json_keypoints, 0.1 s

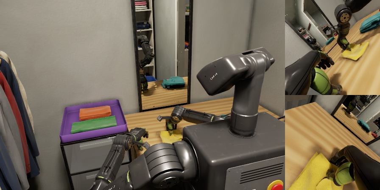R 680 -25 823, 5 0 -100, 100 -4 5, 15, tips 15 32 124, 21 62 125, 4 62 125, -13 61 121, -27 62 109. L 529 174 896, 38 -28 -88, -71 52 -47, 60, tips 15 -9 125, 21 -84 125, 4 -84 125, -12 -85 122, -27 -87 110. Base. Camera -407 357 1580, 90 -19 -40, -23 -97 -6
{"right": {"points": [674.6, -24.5, 942.7, 662.7, -24.3, 822.0, 697.5, -25.6, 823.6], "thumb": [14.9, 32.1, 124.3], "index": [20.7, 61.8, 125.2], "middle": [4.2, 62.0, 125.1], "ring": [-12.6, 61.0, 121.4], "little": [-27.2, 62.4, 109.4]}, "left": {"points": [483.4, 207.8, 1001.8, 500.5, 195.0, 877.2, 557.5, 153.8, 914.7], "thumb": [15.2, -9.4, 124.7], "index": [20.8, -83.9, 125.4], "middle": [4.0, -84.5, 125.4], "ring": [-12.1, -85.1, 121.7], "little": [-27.0, -87.0, 109.5]}, "base": [0.0, 0.0, 0.000]}

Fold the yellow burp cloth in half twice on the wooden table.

{"right": {"points": [672.2, -24.6, 944.0, 661.7, -24.0, 822.3, 706.8, -25.7, 826.8], "thumb": [14.9, 26.1, 124.3], "index": [20.7, 67.8, 125.2], "middle": [4.2, 68.0, 125.1], "ring": [-12.6, 68.0, 121.4], "little": [-27.2, 70.3, 109.4]}, "left": {"points": [483.4, 207.6, 1001.9, 500.5, 195.0, 877.3, 557.6, 153.6, 914.9], "thumb": [15.4, -9.1, 124.7], "index": [20.7, -84.1, 125.4], "middle": [4.0, -84.7, 125.4], "ring": [-12.1, -85.3, 121.7], "little": [-27.0, -86.9, 109.5]}, "base": [-0.1, 0.0, 0.000]}
